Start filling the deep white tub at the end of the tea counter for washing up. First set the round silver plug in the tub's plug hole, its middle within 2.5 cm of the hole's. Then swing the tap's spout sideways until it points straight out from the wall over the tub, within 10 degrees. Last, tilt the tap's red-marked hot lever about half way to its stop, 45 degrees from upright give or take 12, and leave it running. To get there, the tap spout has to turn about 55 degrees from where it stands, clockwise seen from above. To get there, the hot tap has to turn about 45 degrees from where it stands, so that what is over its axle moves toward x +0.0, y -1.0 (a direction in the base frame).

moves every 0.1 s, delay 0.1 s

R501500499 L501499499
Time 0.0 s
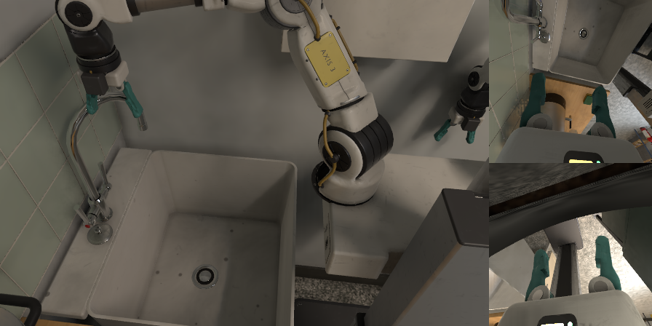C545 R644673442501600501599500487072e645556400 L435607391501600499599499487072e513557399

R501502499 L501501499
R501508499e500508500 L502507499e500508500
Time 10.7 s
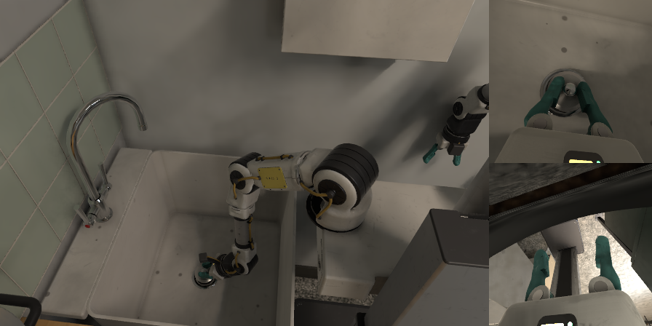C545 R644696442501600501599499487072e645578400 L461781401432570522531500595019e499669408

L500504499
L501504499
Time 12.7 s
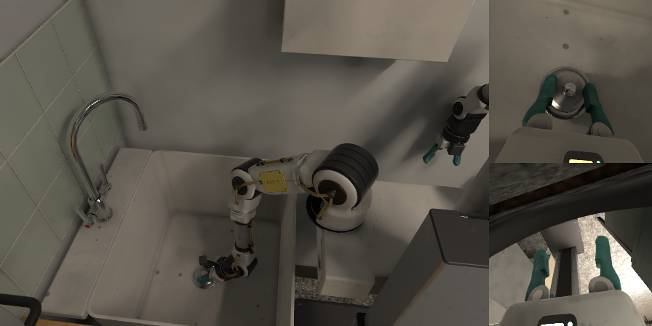C545 R644696442501600501599499487072e645578400 L461784400432570522530500595040e501673406

L502473500
L504462500501500501505
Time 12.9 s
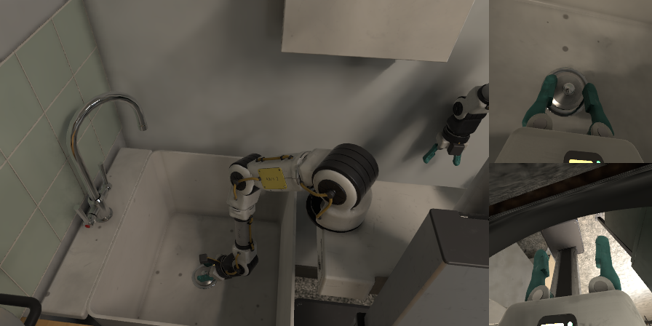C545 R644696442501600501599499487072e645578400 L461780400432570522530500595040e500670408

L502454503
L499450507500501501503
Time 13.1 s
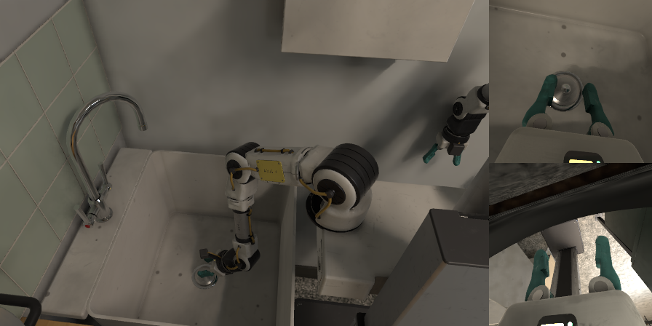C545 R644696442501600501599499487072e645578400 L463771400432570522530499595040e498663411

L495449511501503502500
L491448513501503503500
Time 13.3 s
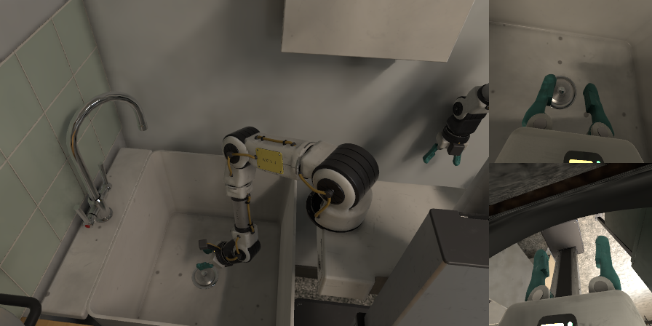C545 R644696442501600501599499487072e645578400 L462761402432569523532499595044e496654415

L488448515501503503500
L488448517501503503504
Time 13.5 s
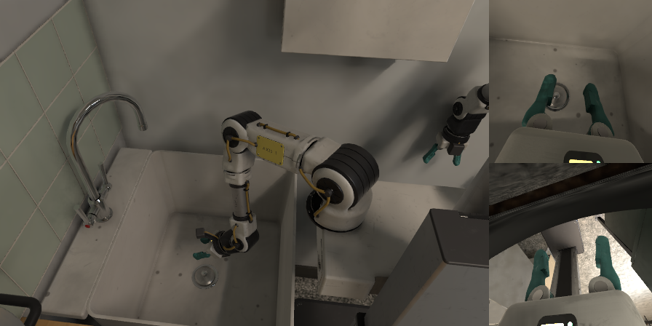C545 R644696442501600501599499487072e645578400 L460749405431568525534499594043e496644418

L489447517502504503500
L489446517502504503506
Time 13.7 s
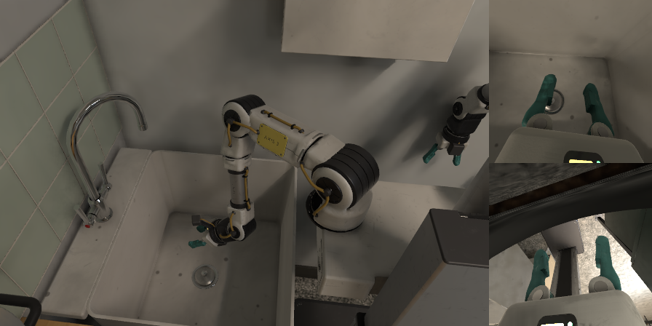C545 R644696442501600501599499487072e645578400 L458739409431567527536499593044e496633421

L489446517501503503500
L489447517501503503500
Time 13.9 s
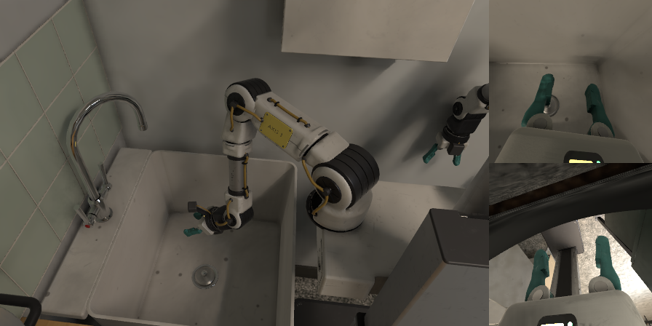C545 R644696442501600501599499487072e645578400 L455727413430565530538499592049e498622421

L489447517501504503500
L488446516502504503503
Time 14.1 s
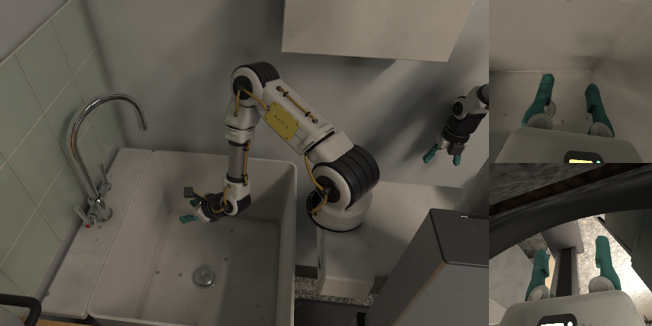C545 R644696442501600501599499487072e645578400 L453716416430564532541499591049e502611421

L489447517502503503500
L489448517501503503500
